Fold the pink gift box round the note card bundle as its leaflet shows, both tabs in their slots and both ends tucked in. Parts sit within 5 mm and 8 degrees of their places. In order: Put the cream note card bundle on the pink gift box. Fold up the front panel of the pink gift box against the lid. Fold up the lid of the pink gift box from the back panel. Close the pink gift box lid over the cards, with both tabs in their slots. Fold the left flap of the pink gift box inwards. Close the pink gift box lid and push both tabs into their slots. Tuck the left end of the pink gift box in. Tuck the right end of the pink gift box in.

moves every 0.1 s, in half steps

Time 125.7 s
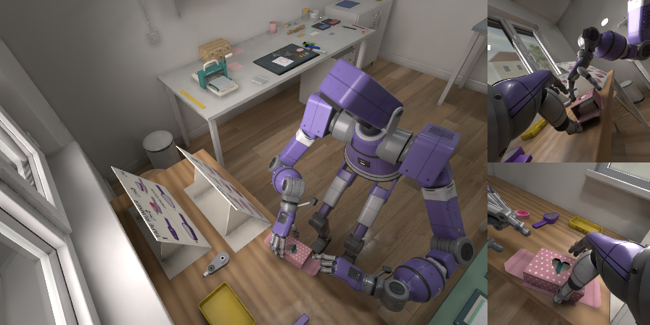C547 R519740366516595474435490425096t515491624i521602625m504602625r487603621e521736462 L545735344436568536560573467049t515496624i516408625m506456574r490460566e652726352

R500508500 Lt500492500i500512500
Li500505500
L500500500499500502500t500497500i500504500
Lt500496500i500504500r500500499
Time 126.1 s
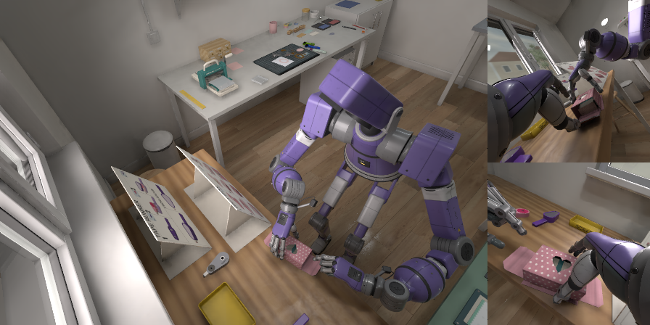C547 R519741366516595474435490425096t515491624i521602625m504602625r487603621e521736463 L545735344436568536559573467036t515488624i516418625m506456574r490460566e652726352

Lt499500500i500502500r500499500
R500500500501500498500t500503500i500497500m500497500r500496500 L500502500t500496500i500505500
R500498500507498494500t500505500i500495500m500495500r500494500 L497512503t500501500i500499500r500500501
R500496500513496491500t500505500i500495500m500495500r500494500 L496522505
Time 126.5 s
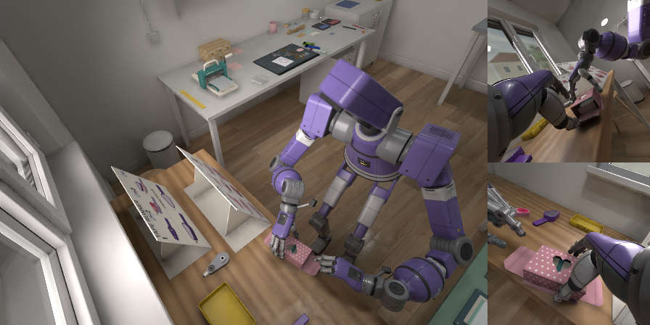C547 R519741367518595476435493424090t515494624i521599626m504600625r487599621e521736462 L545736344436568536559573467031t515485625i516422626m506456574r490459566e652727352

R498498499510496492500t500505500i500496500m500495500r500494500 L494524504r500501500
Rt500505500i500495500m500495500r500494500 L493520506
Rt500505500m500495500r500494500 L493514506
Rt500505500i500496500m500495500r500494500 L496506505
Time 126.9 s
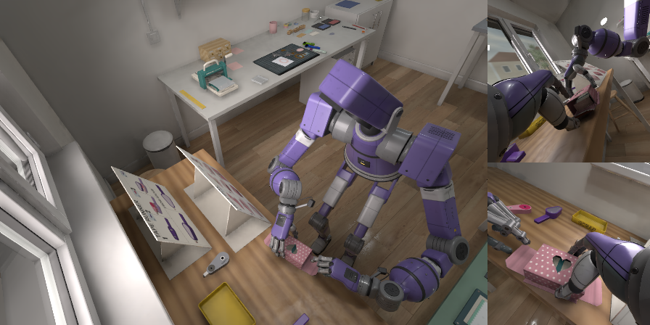C547 R519741367522596480436499423077t515501624i521593626m504593625r487592621e519735460 L544740346436568536559573467034t515487624i516420625m506456574r490460566e650728354

Rt500505500i500496500m500495500r500494500
Rt500501500i500495500m500495500r500499500
Rm500495500 L500500500
Rt500505500i500499500m499500500r500499500
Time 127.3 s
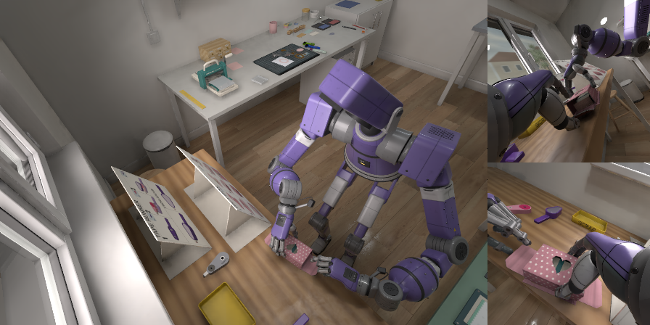C547 R519741367522596480436498423073t515501624i521590625m504589625r487589621e519735460 L543740346436568536559573467034t515487624i516420625m506456574r490460566e650728354

Rt500511501i500498500
Rt500513501m500499500r500498500
Ri500496501m501497500
Rt500510500i500494500m501496500
hold
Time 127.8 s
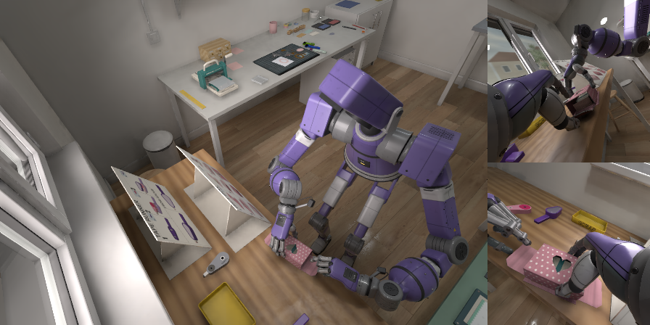C547 R519741367522596480436498423072t516503625i521590625m504590625r487590621e519735460 L543740346436568536559573467034t515487624i516420625m506456574r490460566e650728354

Rt499509500
Rt499510500i500495500
R500496500
R500494500
R500492500
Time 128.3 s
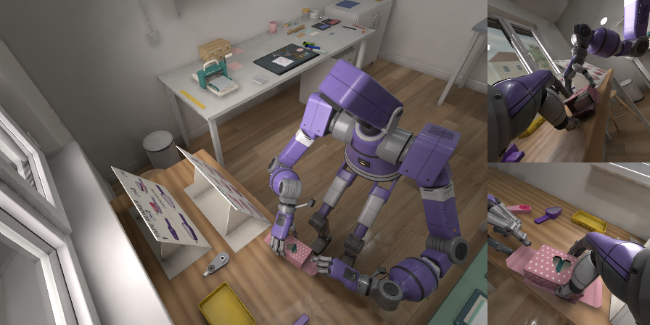C547 R519740367521596480436499423072t515503624i521590625m504590625r487589621e519735459 L543740346436568536559573467034t515487624i516420625m506456574r490460566e650728354

R500492500
R500494500
hold
R500498500
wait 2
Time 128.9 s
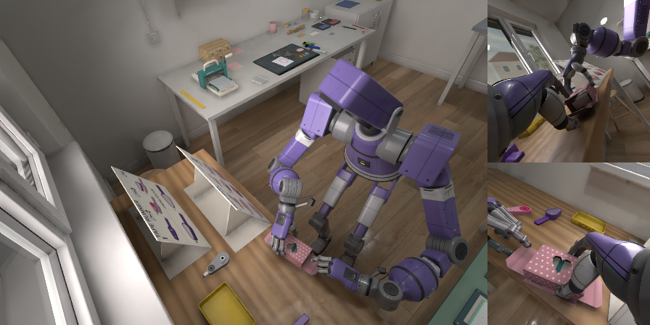C547 R519739367521596480436498423072t515503624i521590625m504590625r487589621e519734459 L543740346436568536559573467034t515487624i516420625m506456574r490460566e650728354

hold
R500504500t500514500i500493501m500496500r501497501 L492500503500502500500
R500508500t500515500 L485500509500504500500
R500510500 L483500512500504500500
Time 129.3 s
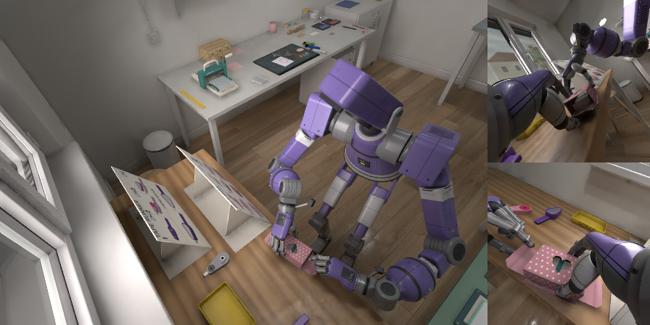C547 R519740367521596480436498423071t515503624i521590626m504590626r488589622e519734459 L541740347437568537559573466034t515487624i516420625m506456574r490460566e648729354

R500510500r500498500 L486498511
L489488510497500497500
L489476510496500494500e500482480
L486466511498500495500
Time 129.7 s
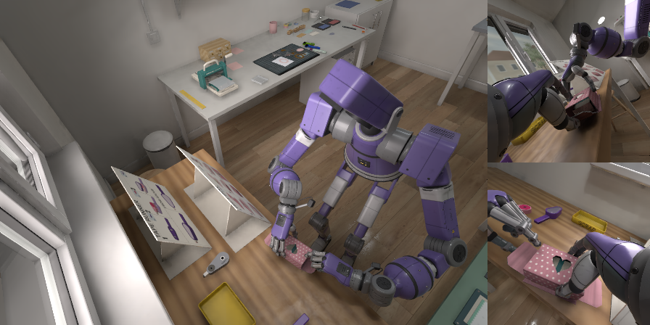C547 R519741367521596480436498423071t515503624i521590626m504590626r488590622e519735460 L539738349439570536560571464034t515487624i516420625m506456574r490460566e647727352

L483464514
L478468519
L475470521
L474476523t500499500
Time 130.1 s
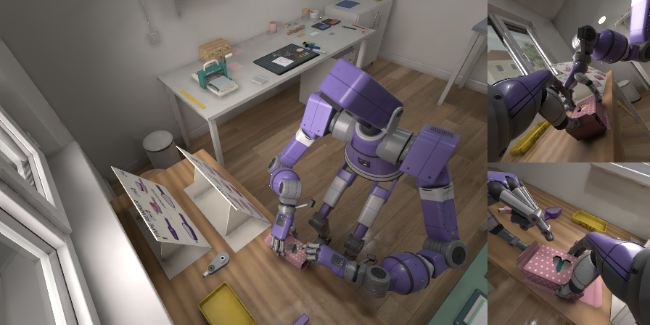C547 R519741367521596480436498423071t515503624i521590626m504590626r488590622e519735460 L534730354439571536561571464034t515487624i516420625m506456574r490460566e645725349

L476486520
L482490516
L486494511
L490498508
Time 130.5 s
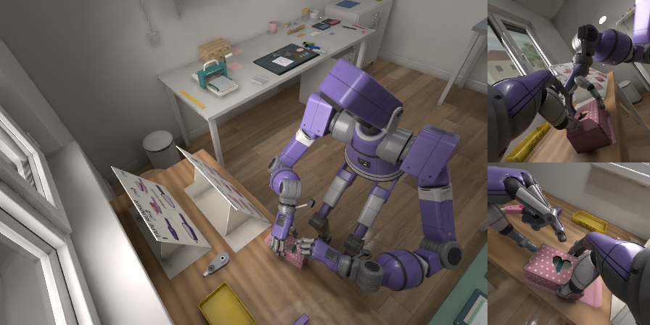C547 R519741367521596480436498423071t515503624i521590626m504590626r488590622e519735460 L530728357439571536561571464034t515487624i516420625m506456574r490460566e641726349

L490500507
L493502506t500497500
L493504506
L496504505t500495500
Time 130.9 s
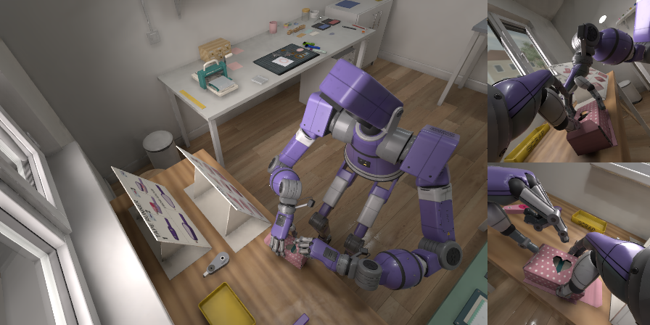C547 R519741367521596480436498423071t514503624i521590626m504590626r487590622e519735460 L529728357439571536561570464037t515490624i516420625m506456574r490460566e641726349

Rt502514500m500495499 L498504504500500500500
L503502497497500497500t501494500
L511500490495500491500t501494499
L519502482490500482500t501495499
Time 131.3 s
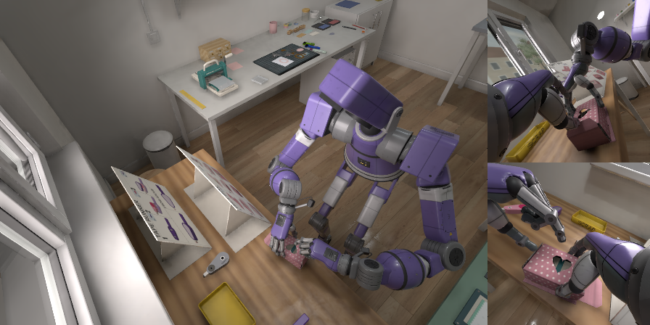C547 R519741367521596480436498423071t515503624i521590626m504590625r487590622e519735460 L531729356443575533565566462031t515484624i516420625m506456574r490460566e641724347

L523504478487500476500t501498500
L525506474484500473500t500502500
L523508478486500474500t500503501
L515506487490500484500
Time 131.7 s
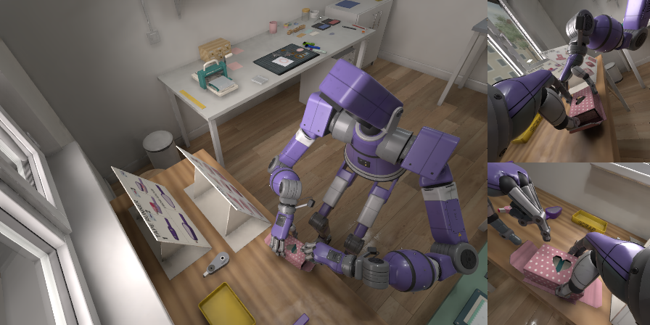C547 R519741367521596480436498423071t516503624i521590626m504590625r487590622e519735460 L537730351458588524576548456032t515485624i516420625m506456574r490460566e643716341

L505502494496500494500t500502500
hold
hold
L500506500500502500500
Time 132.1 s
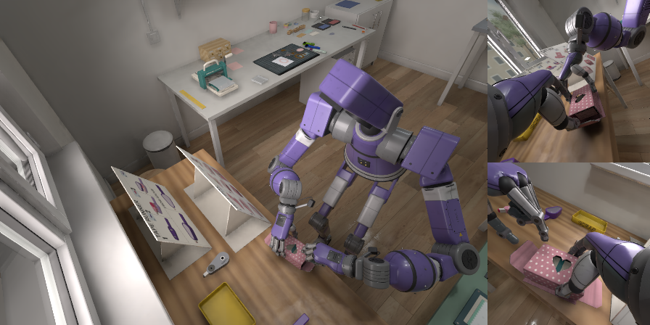C547 R519741367521596480436498423071t516503624i521590626m504590625r487590622e519735460 L537731350460588524576547455034t515487624i516420625m506456574r490460566e643715340

L503512499
L499512502
L496510505
L493512506
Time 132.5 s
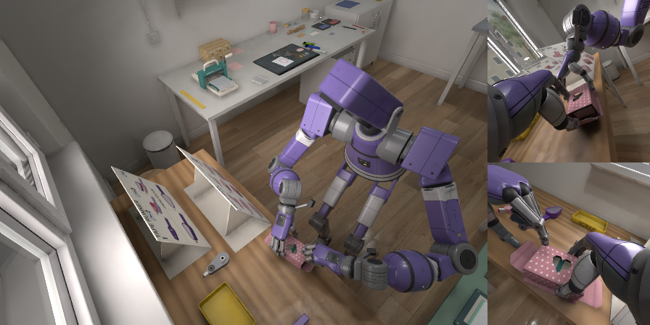C547 R519741367521596480436498423071t516503624i521590626m504590625r487589622e519735460 L537733351460588524576547455034t515487624i516420625m506456574r490460566e643716341

L494512504
L496512505504500506500e503506503
L496512505508500512500
L499516502510500518500
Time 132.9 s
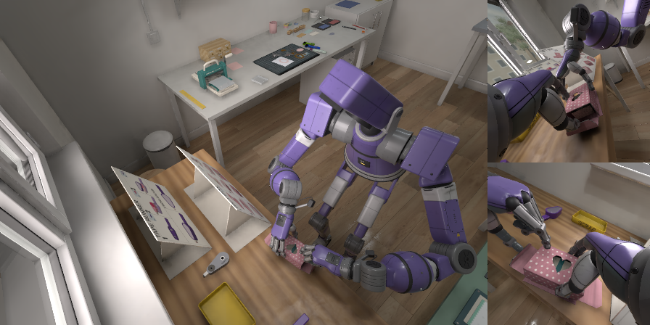C547 R519741367521596480436498423071t516503624i521590626m504590625r487589622e519735460 L536735352455585527573553456035t515488624i516420625m506456574r490460566e644718342

L502518501512500521500t500498501
Rt499515500m501496500 L505520498513500524500
L505520498515500525500
L503522497512500521500
